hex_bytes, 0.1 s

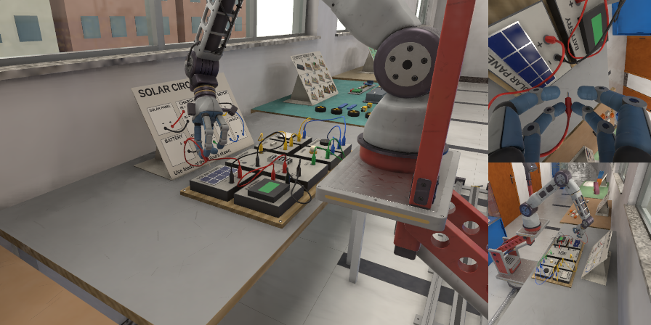R -88 321 871, 12 81 -57, 45 -56 -70, 22, tips 18 -20 130, 18 18 128, -18 10 147, -18 -14 146. Base. Camera 451, 0 37 93, 100 1 0

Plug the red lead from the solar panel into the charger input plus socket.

86A7BC7BD83A7E9722D30800800800800800800800800800800800800800800800
